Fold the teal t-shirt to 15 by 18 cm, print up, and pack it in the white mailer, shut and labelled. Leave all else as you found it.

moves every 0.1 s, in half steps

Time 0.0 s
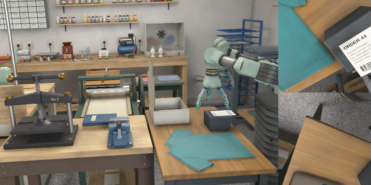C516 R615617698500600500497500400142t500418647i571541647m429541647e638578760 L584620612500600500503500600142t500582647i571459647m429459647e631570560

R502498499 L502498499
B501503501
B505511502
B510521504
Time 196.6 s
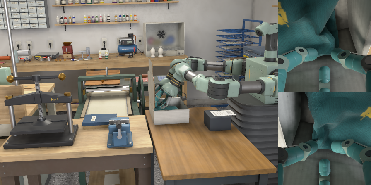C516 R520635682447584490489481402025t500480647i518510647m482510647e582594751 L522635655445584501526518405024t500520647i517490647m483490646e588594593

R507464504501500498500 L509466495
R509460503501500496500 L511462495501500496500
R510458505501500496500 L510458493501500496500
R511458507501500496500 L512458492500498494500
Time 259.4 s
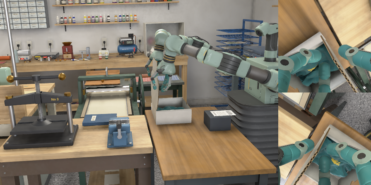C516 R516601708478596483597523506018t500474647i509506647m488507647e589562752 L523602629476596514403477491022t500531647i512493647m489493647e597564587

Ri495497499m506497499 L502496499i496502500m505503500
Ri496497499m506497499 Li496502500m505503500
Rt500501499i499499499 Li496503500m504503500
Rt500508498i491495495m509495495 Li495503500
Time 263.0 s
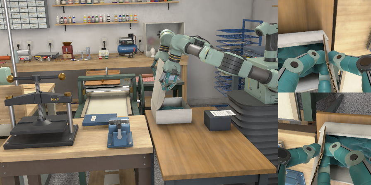C516 R523602707476596488588516455000t500486644i506498647m497500646e591562756 L529602631474596507421483441000t500513645i506501646m497498646e598563584

R516498483495526497500 L515500516506474498500
R516500483495526497500 L515500516506474498500
R516500485494526500500 L513500517506474498500
R514498485494524500500 L513498517506476498500
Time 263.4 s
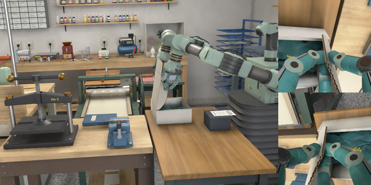C516 R525603705476596490579514441000t500486645i506499647m496500646e591563757 L531602633474596506432486428000t500513645i506501646m496499646e598563584

R514498485494524500500 L512498517504476501500
R512498486496520499500 L511498515504480501500
R511498486498516499500 L510500514504484501500
R507498489498510499500 L507498510504490499500
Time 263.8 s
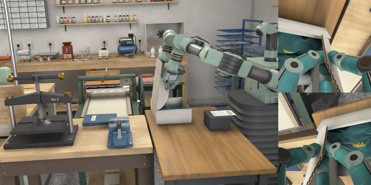C516 R527603704475596490571511430000t500486645i506499647m496499646e591563757 L532603635473596505442488419000t500513645i506500646m496499646e598563584

hold
hold
R503496497500500500500
hold
hold
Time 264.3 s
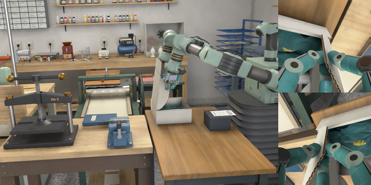C516 R527603703475596490569510428000t500486645i505499647m496499646e591563757 L533603635473596505444489418000t500513645i506500646m496499646e598563585

R505498494501500502500 L506498505
R505496494501500504500 L507498508501500502500
R508496491499506504500 L508498512501496504500
R510496491499512502500 L508498514503490503500
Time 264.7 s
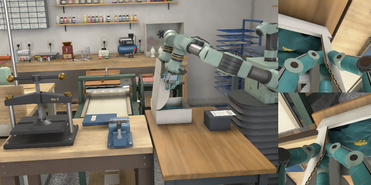C516 R528603703474596491566511426000t500486645i505499647m496499646e591563757 L533603636472596505446488417000t500513646i506500646m496499646e598564584

R511498488496518501500 L509500516505482503500
R511500486494522502500 L509500516507478502500
R510500484492524502500 L509500516507476502500
R512498484492526502500 L511500515507474502500
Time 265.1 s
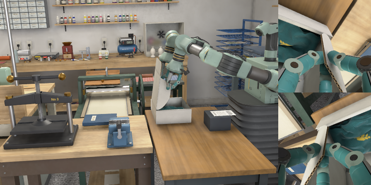C516 R529603701472595491556509417000t500486645i505499647m496499646e591564758 L534603638470595504458491410000t500513645i505500646m496500646e597564585

R512498484492526502500 L512500517507474502500
R512500484494526502500 L512500517507474502500
R512500484492524502500 L512500517507476502500
R512500484493524504500 L509500516507476504500
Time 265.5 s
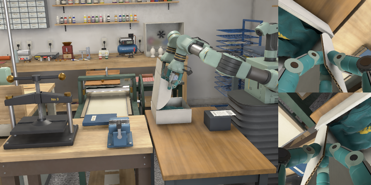C516 R530603699469595492542506409000t500486645i505499647m496499646e591565758 L535603641469595503473494404000t500513645i505500646m496500646e597565585

R512500484493524504500 L509500516506476505500
R510500484493526504500 L509502516506476507500
R510500484493524504500 L511502515506476507500
R512502484491524505500 L510502514508476506500
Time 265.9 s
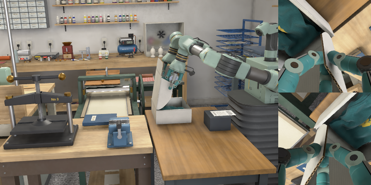C516 R532604697466594493528503404000t500486645i505499647m496499646e590566758 L536604643465594502488497401000t500513645i505500646m496500646e596566586

R512502484492522507500 L510502514508476506500
R512502486492524507500 L509502516509478508500
R512502486492522509500 L509502516507478508500e492520507
R512504486492522509500 L511504515507478510500e492520507
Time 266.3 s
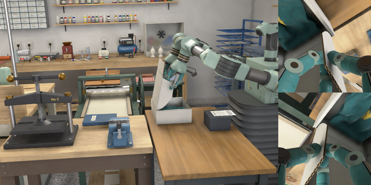C516 R533604695461592493514498401000t500486644i505499647m496499646e590567758 L537604645461592501502502400000t500513645i505500646m496500646e596567586

R512504486492520509500 L510504514507478510500
R512504486492520509500 L510504514507480510500
R513504488492520509500 L510504514507482510500
R513504488490520509500 L512504513507482510500
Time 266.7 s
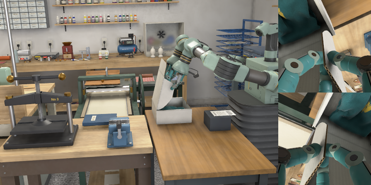C516 R535605693456589494501494400000t500486644i505499647m496499647e590568759 L538605647455589499515506401000t500513645i505500646m496500646e595569586

R513506488491520511500 L512506513508482512500
R513506488491518511500 L512506511506482513500
R513506488493516512500 L512506511506484513500
R514506490493512512500 L513506509506486513500
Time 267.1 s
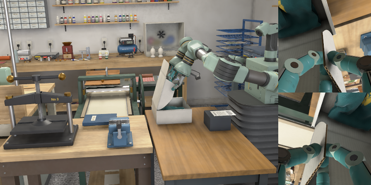C516 R536606692449586495491488401000t500486644i505499647m495499647e590570759 L540607649449586497525511404000t500513645i505500646m496499646e594571586

R512508492495508512500 L512506507503492511500
R511506497497502509500 L512506505503498510500
R510506497498500507500 L511506503500500508500
R508504500 L509504502500502506500
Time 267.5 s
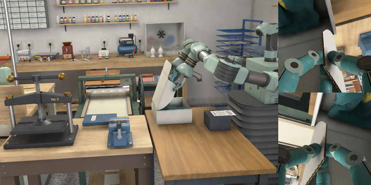C516 R538608691445583494489486402000t500486644i505499647m495499647e590572761 L541608649444583497527514405000t500513645i505500646m496499646e594572585

R506502498501500504500
hold
L502498501
hold
hold
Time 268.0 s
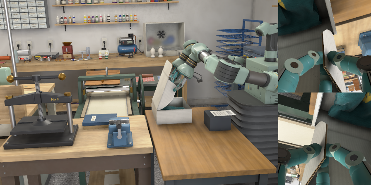C516 R538608691444582494489486402000t500486644i505499647m495499647e590572761 L541608649443582497526514405000t500512645i505500646m496499646e594572585

R501498498502498499500t500512494i480491486m519491486 L502498501501504496500
R502498499502496499500t500501499i498499499m502499499 L504496499500508494500
R502498501504494499500t500499500i501501500m499501500 L504496499499510496500
R501498504505492496500t500498500i502501500m498501500 L505498496495512506500
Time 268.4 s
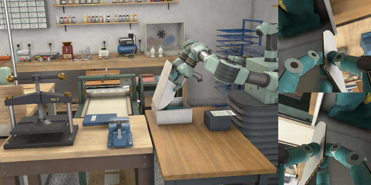C516 R538608692444583494491487401004t500484645i507500647m493501648e590572761 L541608649445584499523514404000t500512645i505500646m496499646e595572584

R502498506509490495500t500497500i503501499m498501499 L505498496494514516500
R502496508509488495500t500493500i508505499m493505499 L505498494494516523500
R504494507511486495500t500485501i515511500m485511500 L505498494495516525500
R504494507509486495500t500484501m487510500 L504498493495516525500
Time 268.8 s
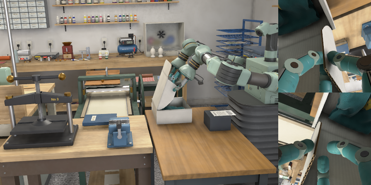C516 R538608693447585495498493400027t500471646i517507646m484507647e590571761 L542608648436576501513513402000t500512645i505500646m496499647e596574581

R502494508509488495500t500487500i508507500 L504498493495516525500
R502494508509490495500t500493500i503504500m497503500 L503498491495516525500
R504494505507492496500 L505498494497512524500
R504492505506494498500t500501500 L503498497499508525500
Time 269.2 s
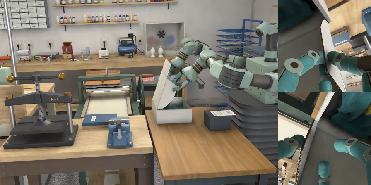C516 R538607694450586496504498400043t500460646i522512647m479512647e591569761 L542607647426567505503511401000t500512645i505500646m496499647e597576576

R506492505504496499500t500503500 L502498499501506523500
R507488504t500504500 L502498499500504521500
R513486502500498500500t500505500 L502498499499502517500e503502489
R517482501t500505500 L502498499500502515500e505492494
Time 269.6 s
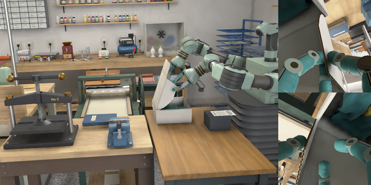C516 R539606695450587496506499400041t500464647i522512647m479512647e591568762 L541607647419558507499511401000t500512645i505500646m496499647e598578574

R521478502t500505500 L502496499502502512500e507486494
R523476501t500504500 L502498499500502508500e507484496
R525474501t500504500
R525472501
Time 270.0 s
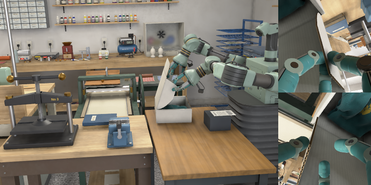C516 R543602695450586496506499400039t500467647i522512647m479512647e593566763 L541607647416554508498511401000t500512645i505500646m496499646e599574573

R525470501502498499500 L502496499501500502500
R525470499t500503499
R522470497
R520470498t500494499i506504500m493504500
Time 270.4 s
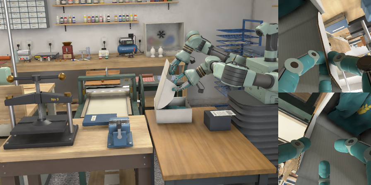C516 R546597695450587496507500400038t500469646i522513647m478512647e595563763 L541607647416554508498511401000t500512645i506500646m496499646e599574573

R518470499500498500500t500483500i513508500m486508500
R516468497502496499500t500476500i519511500m480512500
R515468495502494499500t500474500i523513500m478513500
R515466493504494499500t500478500i522513500m478513500
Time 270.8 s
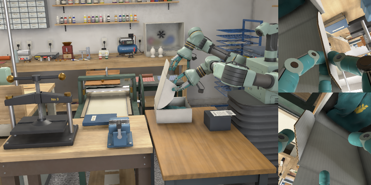C516 R549592695451587496509500400092t500440647i544526647m456525647e596559763 L541607647416554508498511401000t500512645i506500646m496499646e599574573

R514464492506492498500t500487500
R514464490506488498500t500497500
R513462488508486498500t500503500
R513462488508486498500t500504500
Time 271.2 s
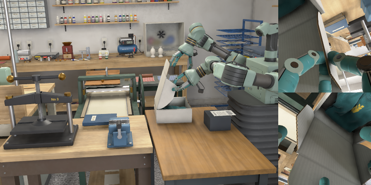C516 R551586693452588496516504401112t500434647i555532647m445532647e597555761 L541607647416554508498511401000t500512645i506500646m496499646e599574573

R512462486508486498500
R510464484508486500500
R509464483508484500500
R509466483508484498500
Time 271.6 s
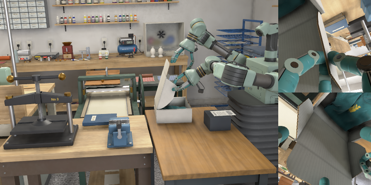C516 R552581691453588496525509403111t500436647i555532647m445532647e599550758 L541607647416554508498511401000t500512645i506500646m496499646e599574573

R509468483508486498500
R507470481508486498500
R505474482506488498500
R503478482506488498500
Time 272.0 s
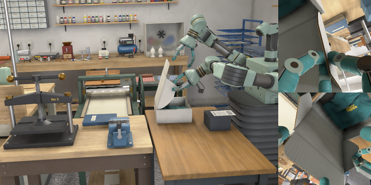C516 R553576687455589496533512406111t500436647i555532647m445532647e600546754 L541607647416554508498511401000t500512645i506500646m496499646e599574573

R501482481506488498500
R496484478506490500500
R490484474506490500500
R483484470504490499500
